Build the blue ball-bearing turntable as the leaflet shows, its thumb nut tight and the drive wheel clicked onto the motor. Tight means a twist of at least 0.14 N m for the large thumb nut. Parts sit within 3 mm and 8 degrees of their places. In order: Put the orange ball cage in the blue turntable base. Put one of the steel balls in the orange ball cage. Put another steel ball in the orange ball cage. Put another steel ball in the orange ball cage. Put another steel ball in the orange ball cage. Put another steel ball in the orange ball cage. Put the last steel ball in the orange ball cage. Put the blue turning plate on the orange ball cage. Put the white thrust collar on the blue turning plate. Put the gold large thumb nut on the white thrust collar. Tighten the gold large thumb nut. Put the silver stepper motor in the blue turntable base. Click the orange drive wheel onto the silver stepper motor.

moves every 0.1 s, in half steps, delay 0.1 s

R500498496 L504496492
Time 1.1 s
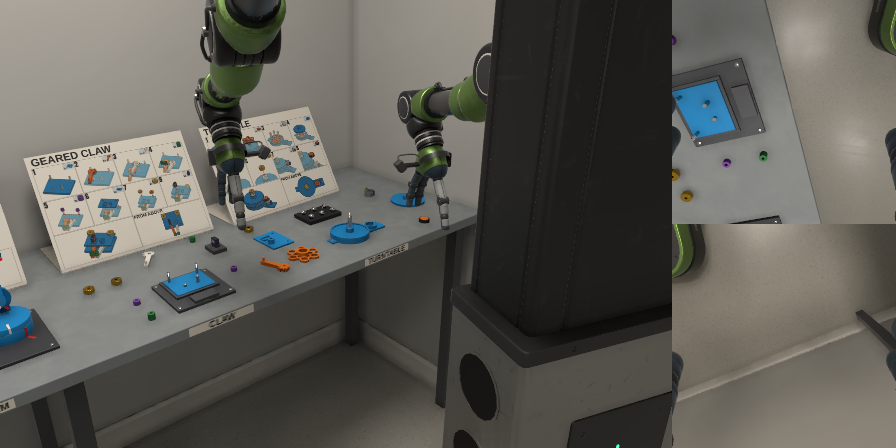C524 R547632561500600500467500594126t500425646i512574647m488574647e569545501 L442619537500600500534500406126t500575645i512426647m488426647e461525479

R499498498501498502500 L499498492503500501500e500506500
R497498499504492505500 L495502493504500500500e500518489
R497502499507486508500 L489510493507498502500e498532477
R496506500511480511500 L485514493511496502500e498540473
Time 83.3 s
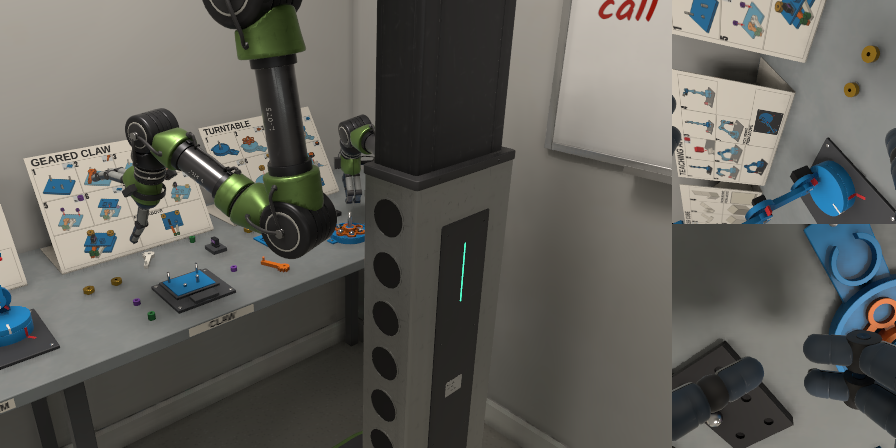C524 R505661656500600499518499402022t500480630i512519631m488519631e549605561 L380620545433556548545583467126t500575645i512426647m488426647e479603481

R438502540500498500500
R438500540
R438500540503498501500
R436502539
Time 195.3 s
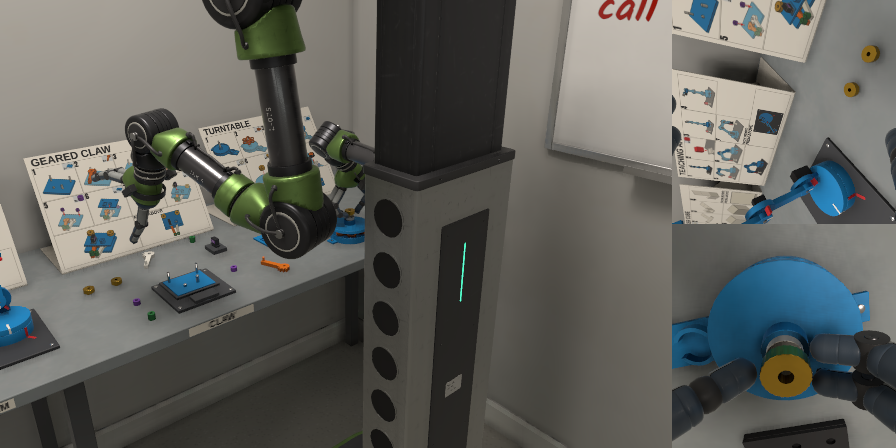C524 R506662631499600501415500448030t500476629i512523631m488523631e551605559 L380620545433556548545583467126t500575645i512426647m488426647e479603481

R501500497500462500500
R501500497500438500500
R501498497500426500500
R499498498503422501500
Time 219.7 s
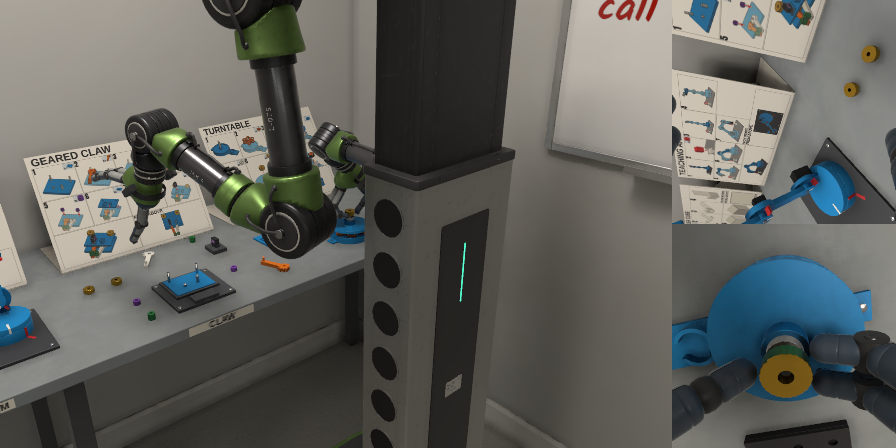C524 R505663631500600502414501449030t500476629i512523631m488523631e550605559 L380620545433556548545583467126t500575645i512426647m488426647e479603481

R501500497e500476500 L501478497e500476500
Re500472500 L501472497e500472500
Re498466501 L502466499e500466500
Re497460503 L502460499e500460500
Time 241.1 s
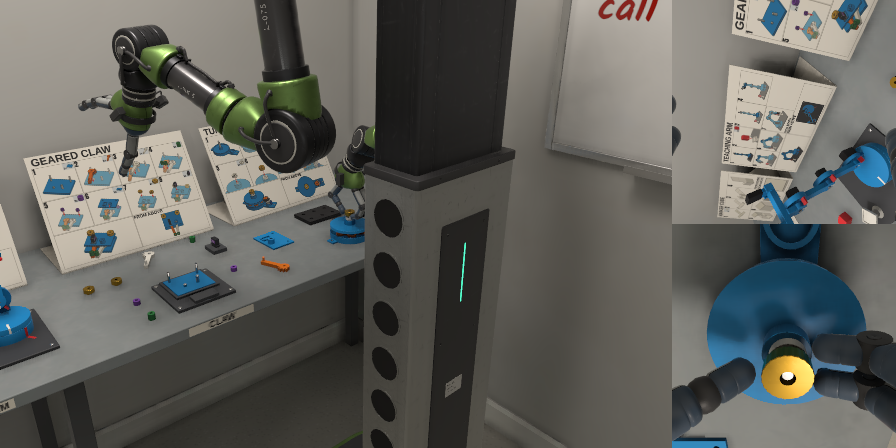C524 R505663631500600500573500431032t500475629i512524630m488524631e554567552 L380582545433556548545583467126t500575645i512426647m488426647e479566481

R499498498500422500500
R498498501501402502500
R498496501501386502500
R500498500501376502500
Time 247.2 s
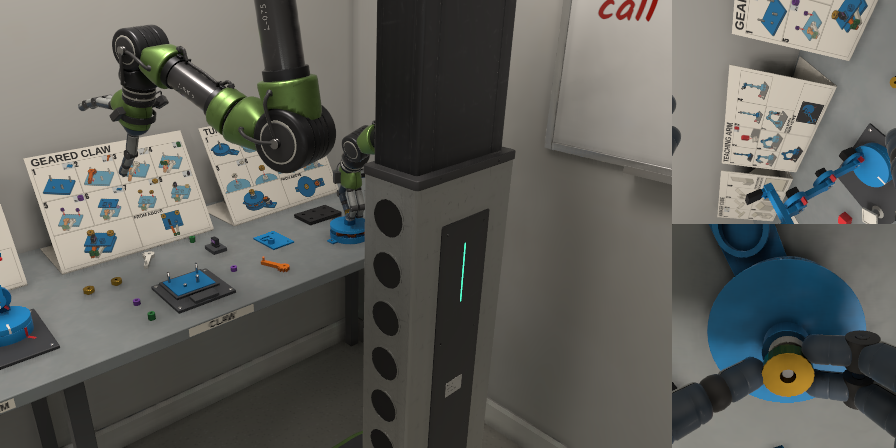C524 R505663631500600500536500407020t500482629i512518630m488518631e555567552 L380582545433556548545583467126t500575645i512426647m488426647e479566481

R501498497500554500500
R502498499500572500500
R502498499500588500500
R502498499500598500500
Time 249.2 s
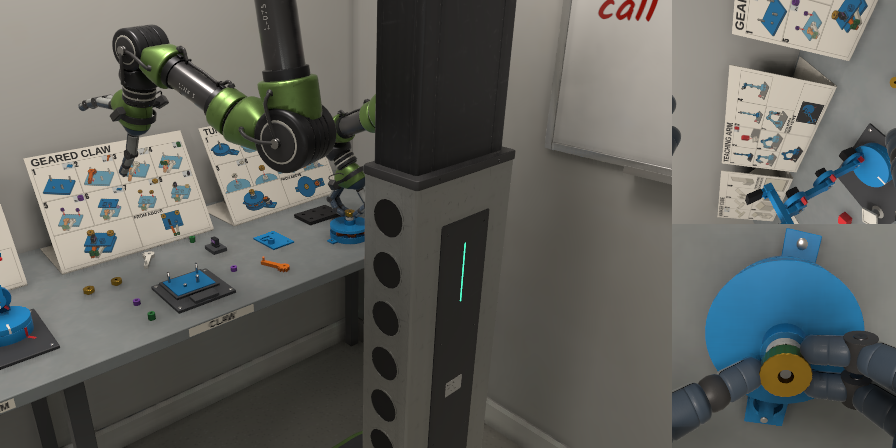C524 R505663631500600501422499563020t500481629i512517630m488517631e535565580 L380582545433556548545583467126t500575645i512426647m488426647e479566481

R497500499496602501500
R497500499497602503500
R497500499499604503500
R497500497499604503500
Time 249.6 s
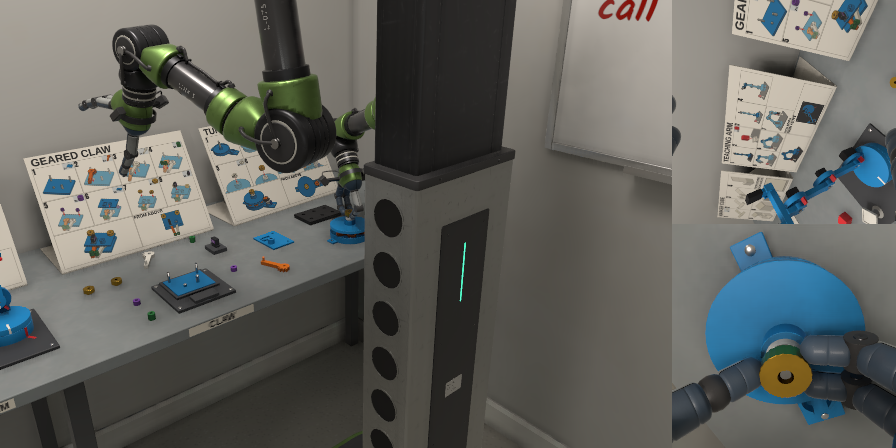C524 R505663630500600501471499596019t500481629i512517630m488517630e537564582 L380582545433556548545583467126t500575645i512426647m488426647e479566481

R496500500499604503500
R496500500499604503500
R496500500500602500500
R497500499500602500500
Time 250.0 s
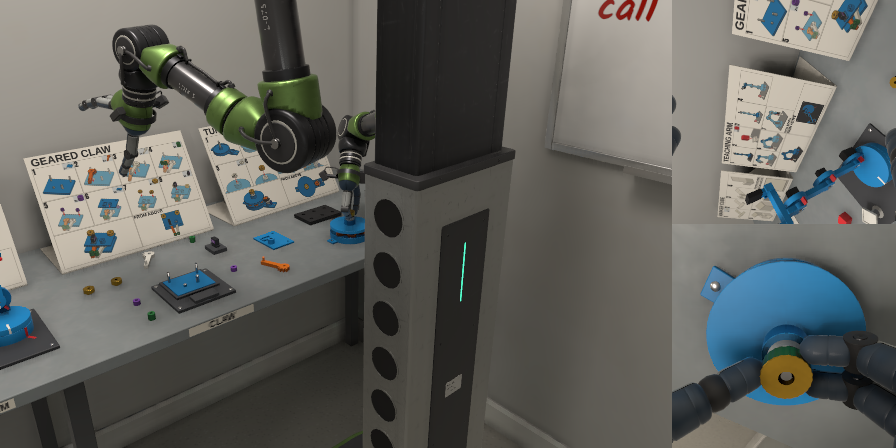C524 R505663630500600500530500595020t500481629i512517630m488518631e541566578 L380582545433556548545583467126t500575645i512426647m488426647e479566481

R499498498501602502500
R499498498501604502500m500493497
R501498497501604502500
R501498497501602502500
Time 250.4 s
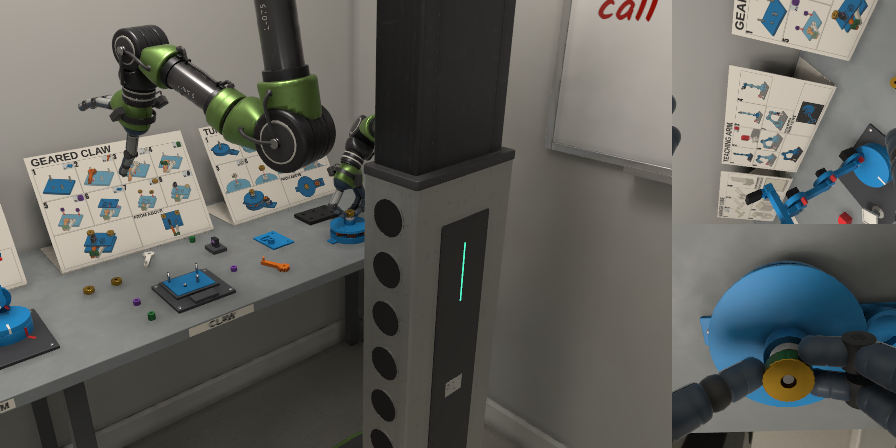C524 R504663631500600501579499562019t500482629i512516629m488520631e545567570 L380582545433556548545583467126t500575645i512426647m488426647e479566481

R502498495501602502500
R500498496501602502500
R500498496501602502500
R500500496501602502500
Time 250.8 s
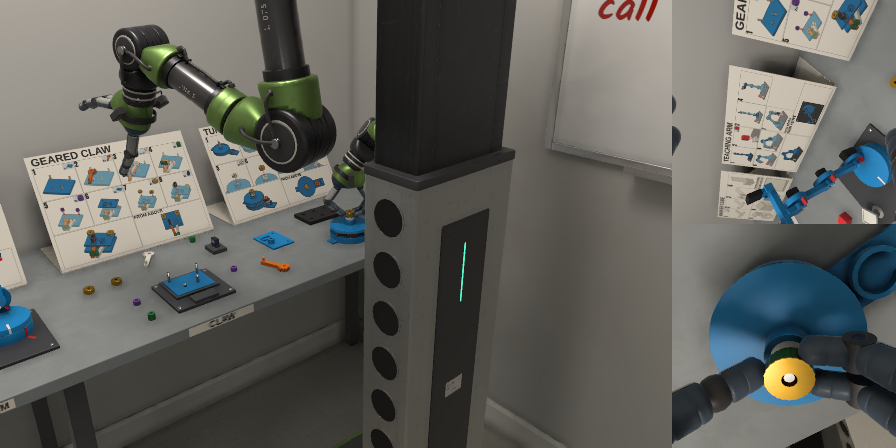C524 R504663631500600500600500507019t500482629i512517629m488520631e549568561 L380582545432556548545583467126t500575645i512426647m488426647e479566481

R500500496500598500500
R500500496502590499500
R499500498502566499500
R499500498503542501500
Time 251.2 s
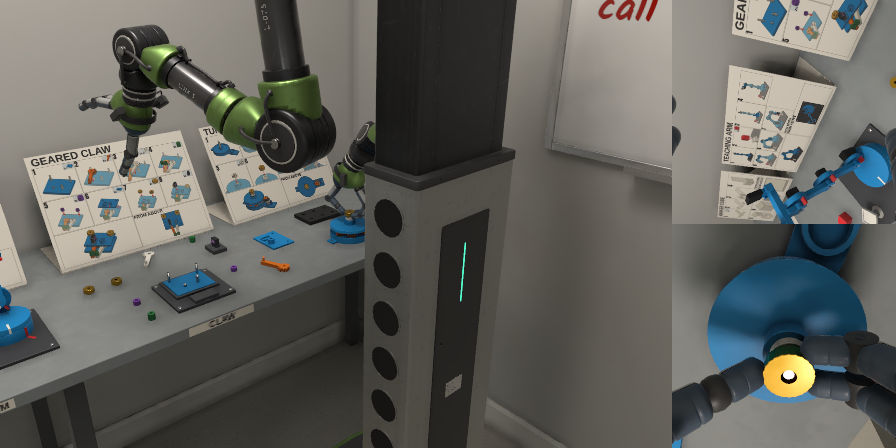C524 R505663631500600499587499451019t500482629i512518630m488519631e552567554 L380582545432556548545583467126t500575645i512426647m488426647e479566481

R499500498502524499500
R499500496502516499500
R499500498501514497500
R499500498502514499500t500503499i500497500m500494497
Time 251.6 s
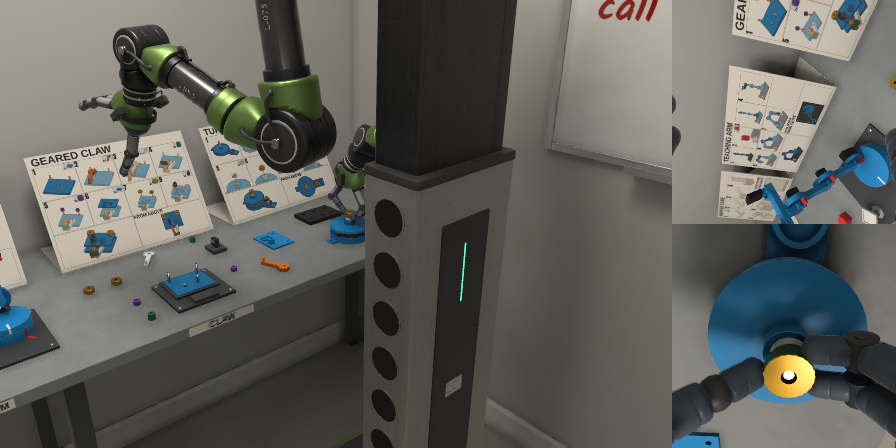C524 R505663631499600500575500434019t500482629i512518630m488519631e554567552 L380582545432556548545583467126t500575645i512426647m488426647e479566481

hold
hold
hold
R500500500499500498500
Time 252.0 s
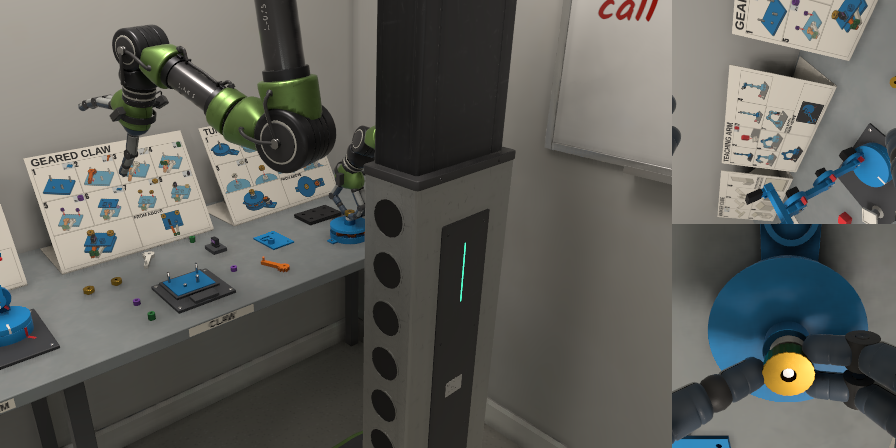C524 R504663631499600500571501430019t500482629i512519631m488518630e554567551 L380582545432556548545583467126t500575645i512426647m488426647e479566481

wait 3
Rt500501499i500498499m500497499
Rt500499500i500499500m500499500
Rt500498500i500502500m500501500
Rt500497500i500503500m500503500
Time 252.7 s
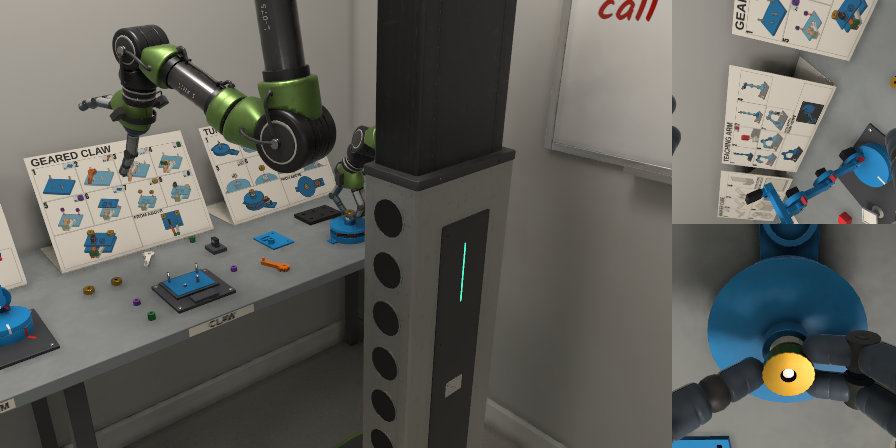C524 R504663631499600500571500429021t500481629i512519631m488519631e554567552 L380582545432556548545583467126t500575645i512426647m488426647e479566481

Rt500496500i500504500m500504500
Rt500496500i500504500m500504500
hold
hold
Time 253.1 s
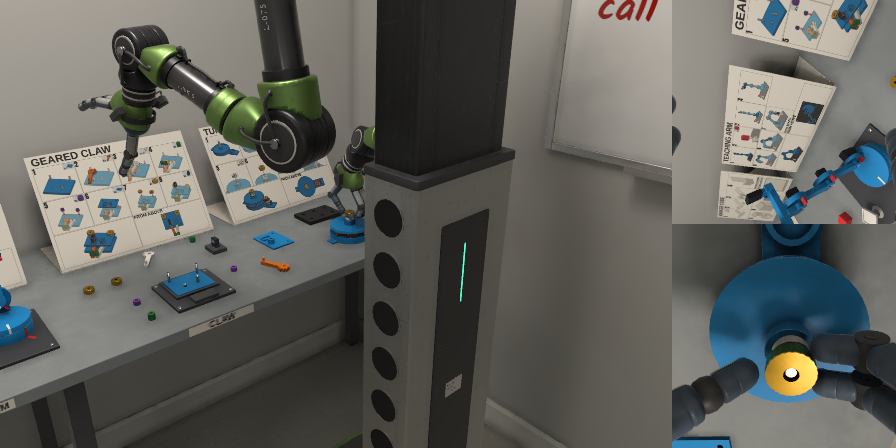C524 R504663631500600500571500429030t500477629i512523631m488523631e554567552 L380582545433556548545583467126t500575645i512426647m488426647e479566481

R503500497500490500500
R502500499500472500500
R502500499500446500500t500499501
R500498500500420500500
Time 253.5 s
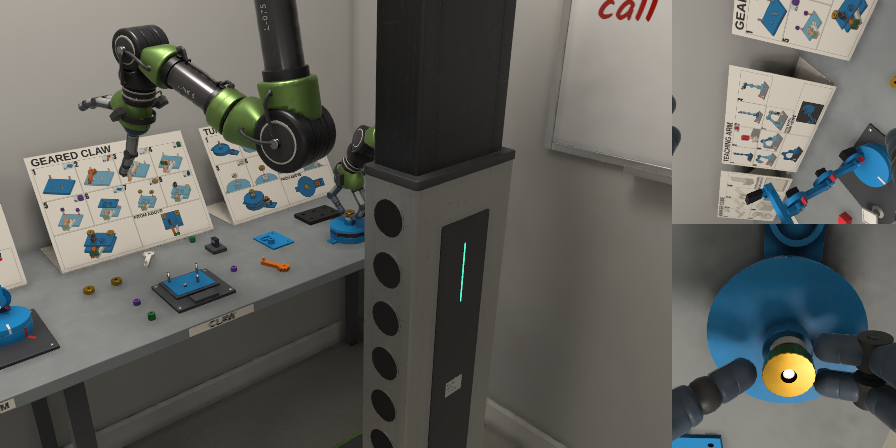C524 R504663631500600500577500436031t500476629i512524631m488524631e554567552 L380582545433556548545583467126t500575645i512426647m488426647e479566481

R499498498500400500500
R499498498501384502500
R499498498501376502500
R499498498501372502500
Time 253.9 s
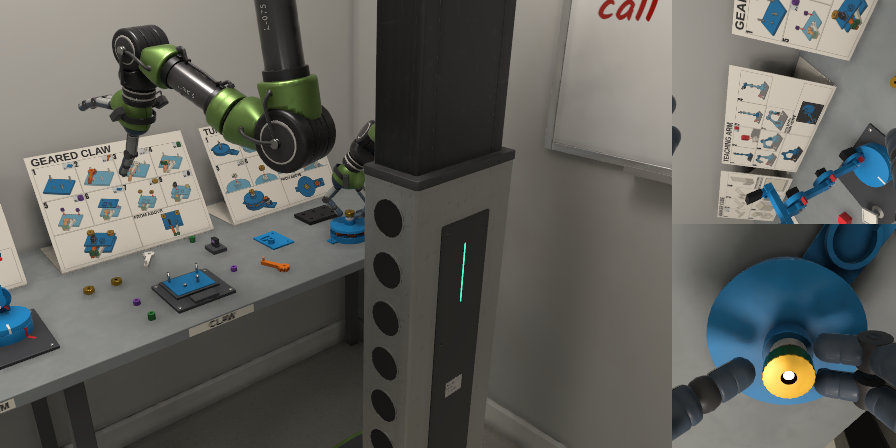C524 R504663631501600500599499489032t500475630i512524631m488524631e551568557 L380582545433556548545583467126t500575645i512426647m488426647e479566481

R499498498500372500500
R501498497500372500500
R503498497497370499500
R503498497497370499500
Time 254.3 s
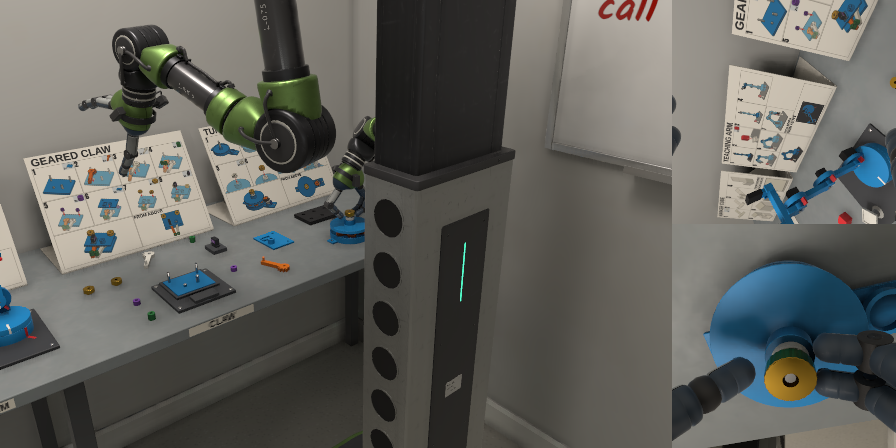C524 R504663631500600502581499559032t500475630i512524631m488524631e547567568 L380582545433556548545583467126t500575645i512426647m488426647e479566481

R503498497499370498500
R503498497499372498500
R503498497499372498500
R504498499499372498500
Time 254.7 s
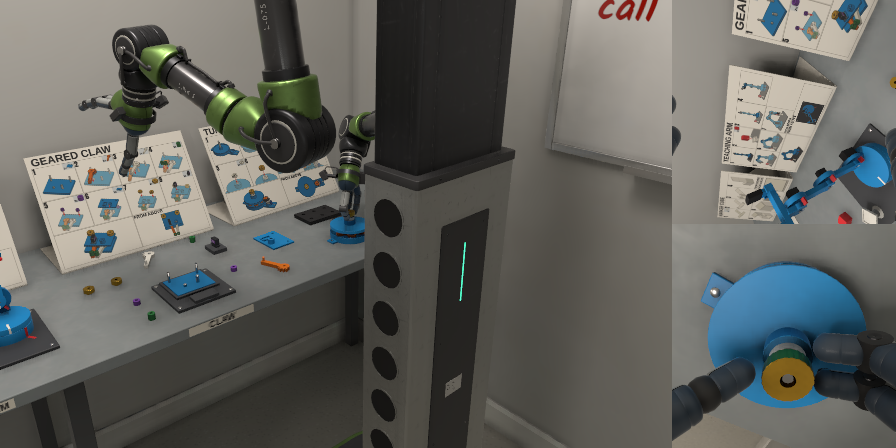C524 R504663630499600501518499598032t500475630i512524631m488524631e541566578 L380582545433556548545583467126t500575645i512426647m488426647e479566481

R502498499499372498500
R503498501499372498500
R502498499501372497500
R504498499501372497500
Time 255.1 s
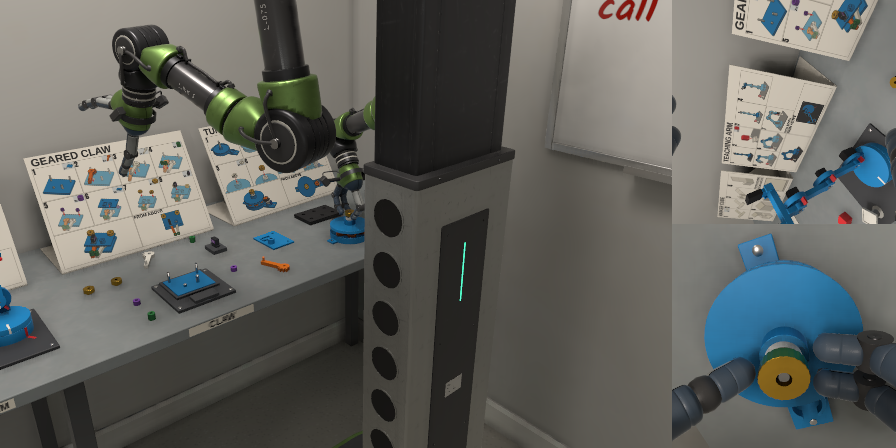C524 R505663631499600500446499584032t500475630i512524631m488524631e536564582 L380582545432556548545583467126t500575645i512426647m488426647e479566481

R504498499501372497500
R504498499501372497500
R502500499500372500500
R501500502500370500500
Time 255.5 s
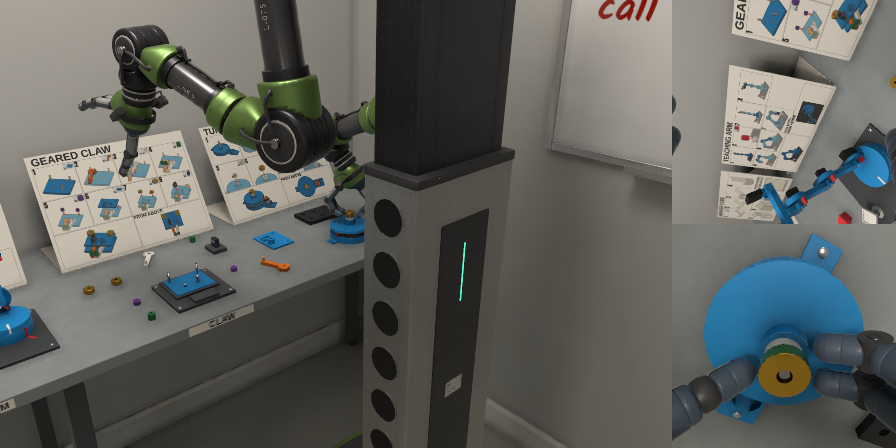C524 R505663631499600500403499525032t500475630i512524631m488524631e536565577 L380582545433556548545583467126t500575645i512426647m488426647e479566481

R501500502502370499500
R500500500502372499500
R502498499502372499500
R501498497502372499500
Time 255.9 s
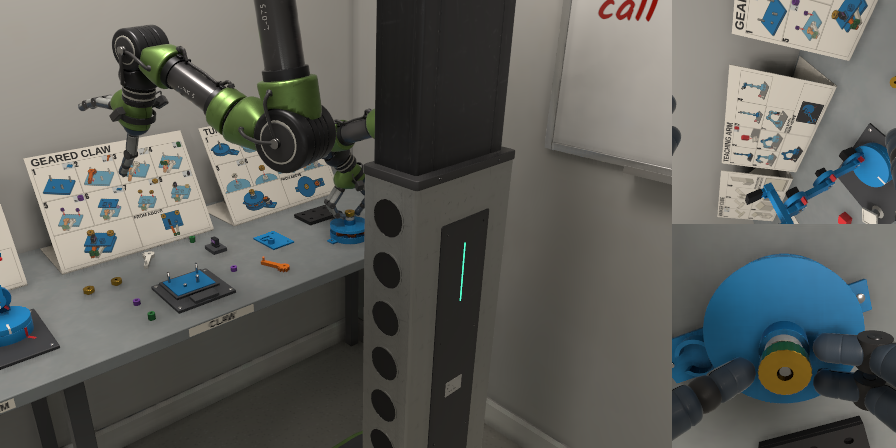C524 R505663631500600499413499451032t500475630i512524631m488524631e541567569 L380582545433556548545583467126t500575645i512426647m488426647e479566481

R502498499503372501500
R501500497503372501500
R502500499501376502500
R501500497501382502500
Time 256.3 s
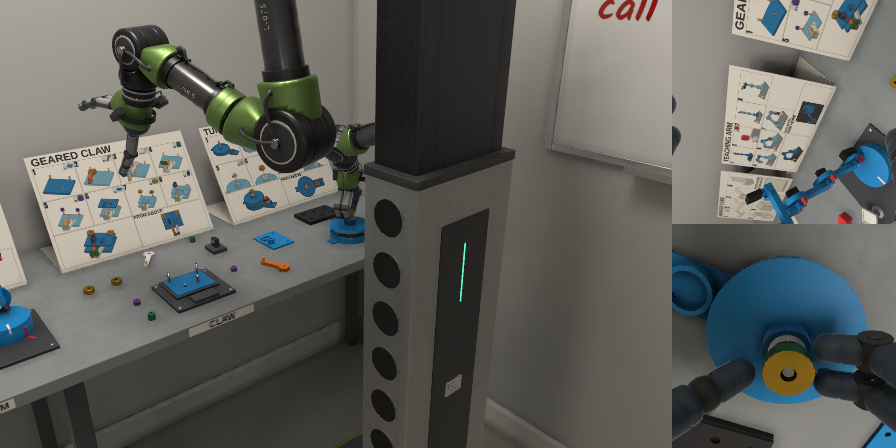C524 R505663631501600499469499405032t500475630i512524631m488524631e550568559 L380582545433556548545583467126t500575645i512426647m488426647e479566481

R499498498501396504500
R500496500503414503500
R499496503503440503500
hold
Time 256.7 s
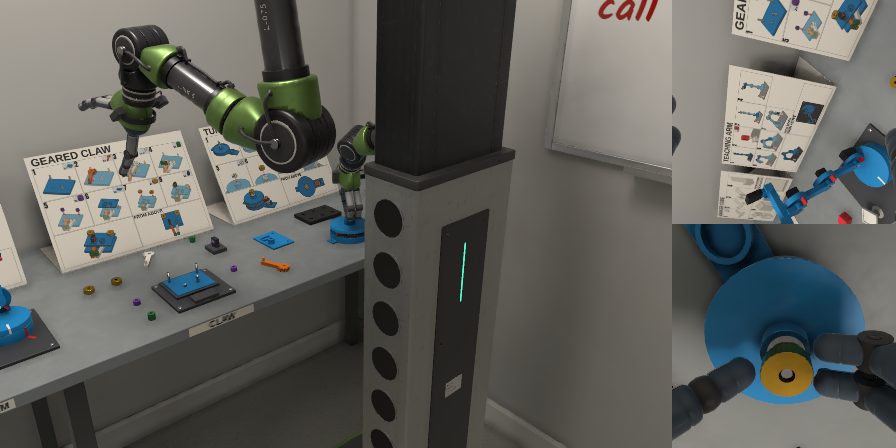C524 R505663631501600499528499404032t500475630i512524631m488524631e555567553 L380582545433556548545583467126t500575645i512426647m488426647e479566481

hold
hold
hold
hold
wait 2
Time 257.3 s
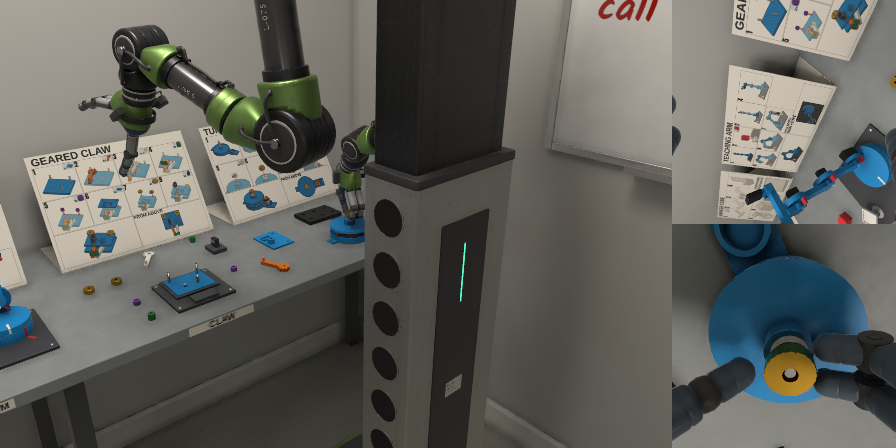C524 R505663632500600500536500407032t500475630i512524631m488524631e555567552 L380582545433556548545583467126t500575645i512426647m488426647e479566481

R503500497
hold
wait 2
Rt500505500i500495500m500496500
Rt500506500m500495500
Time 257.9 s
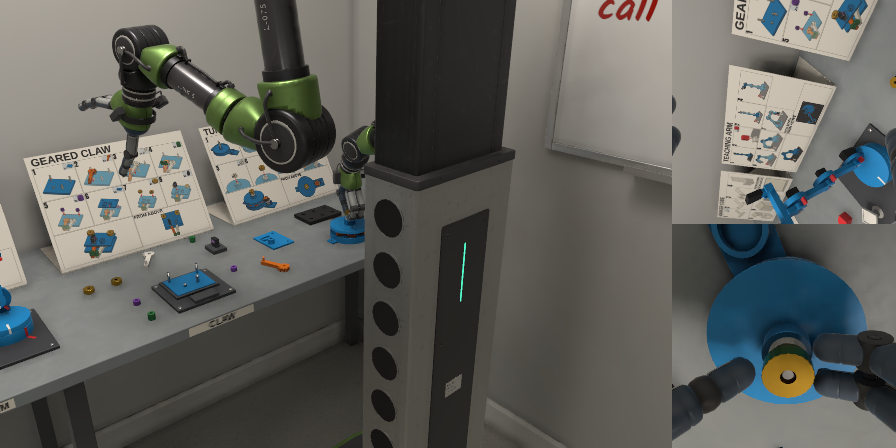C524 R505663631500600500536500407032t500475630i512524631m488524631e555567552 L380582545433556548545583467126t500575645i512426647m488426647e479566481

Rt500506500i500495500m500495500
Rt500506500i500494500m500495500
Rt500501500i500494500m500495500
Rt500502498i500499499m500499499
Rt500504497i500498498m500498498
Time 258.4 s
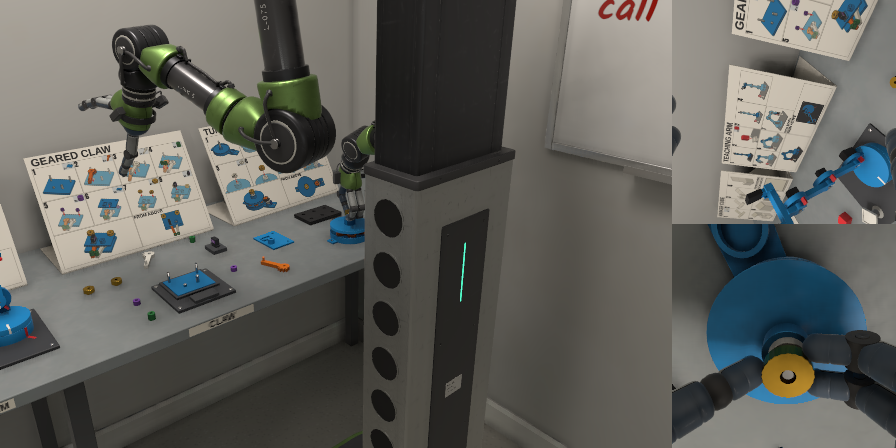C524 R505663631500600500536500407021t500481631i512518632m488518631e555567552 L380582545433556548545583467126t500575645i512426647m488426647e479566481

Rt500507496i500497497m500497498
Rt500506497
hold
hold
R501498497500514500500
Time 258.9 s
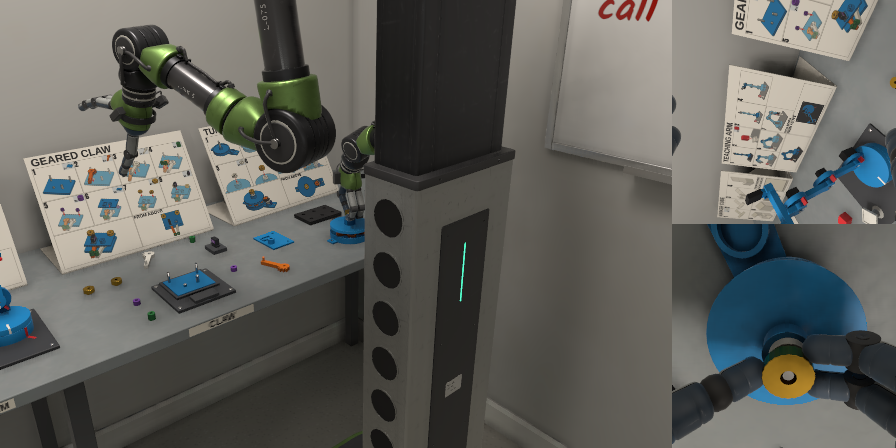C524 R505663631500600500536500407020t500482629i512519630m488518630e555567552 L380582545433556548545583467126t500575645i512426647m488426647e479566481

R501500497500532500500
R501500497500554500500
R502498499500572500500
R502498499500586500500
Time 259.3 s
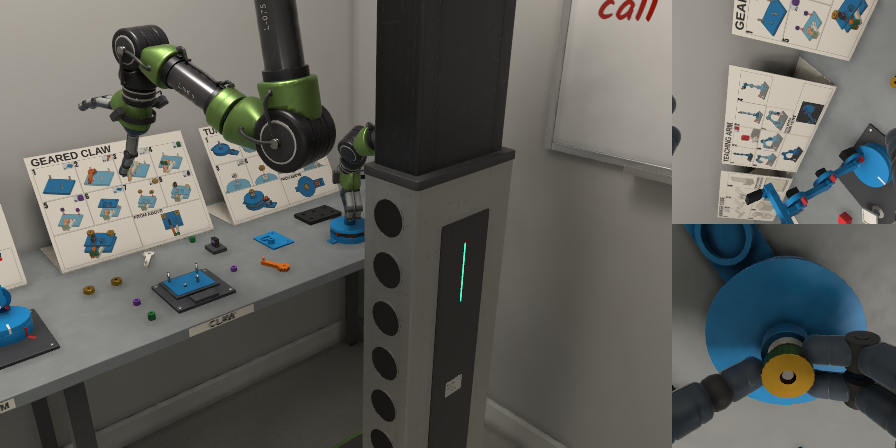C524 R505663631500600499517499401019t500482629i512518630m488518630e555567553 L380582545433556548545583467126t500575645i512426647m488426647e479566481

R504496499502596499500
R501496497502602499500
R501496497502604499500
R501498497500604500500
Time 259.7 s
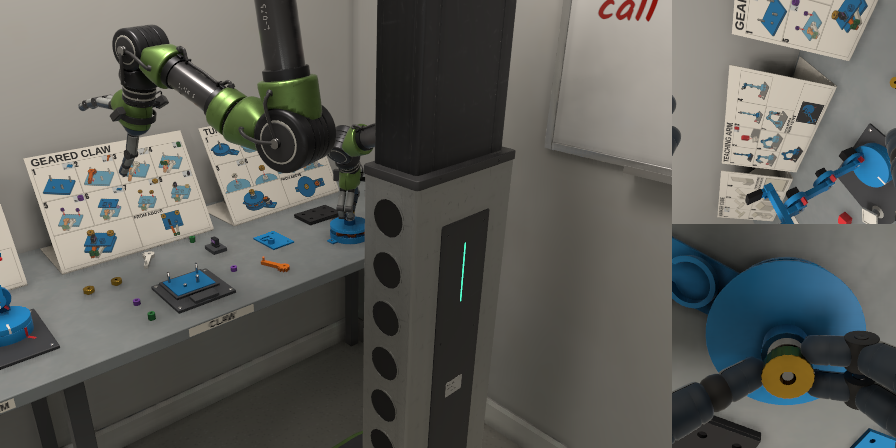C524 R505663631500600500463500407019t500482629i512518630m488519631e552568558 L380582545433556548545583467126t500575645i512426647m488426647e479566481

R501500497500604500500
R499500498500602500500
R499500498499602498500
R499500498498602501500
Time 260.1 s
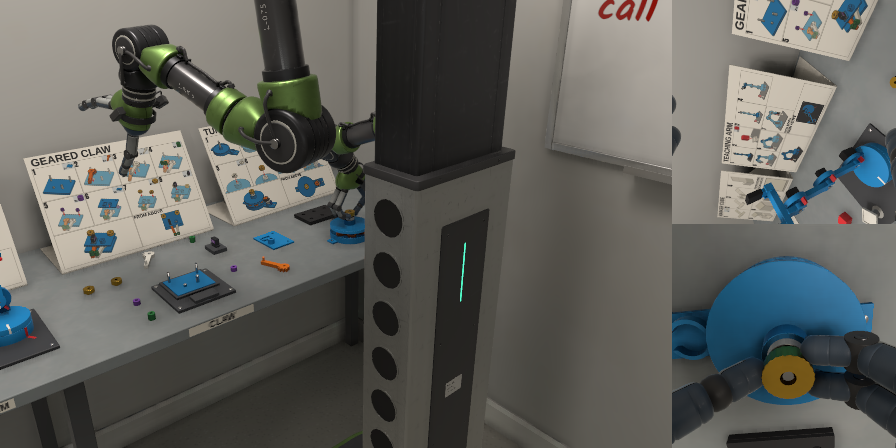C524 R506663631499600501417500444019t500482629i512518630m488519631e545567565 L380582545433556548545583467126t500575645i512426647m488426647e479566481

R497500499498600501500
R498498501498582501500i500499500m500495497
R499498498497560499500
R499498496498544501500
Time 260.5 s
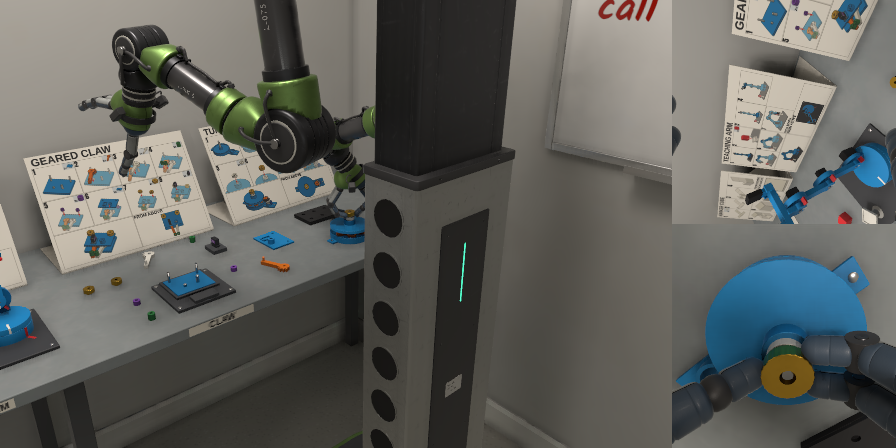C524 R506663631500600501400500494019t500482629i512518630m488518630e539566572 L380582545433556548545583467126t500575645i512426647m488426647e479566481

R499498496498536501500
R497500499500534500500
R497500499500534500500
R499500498500534500500
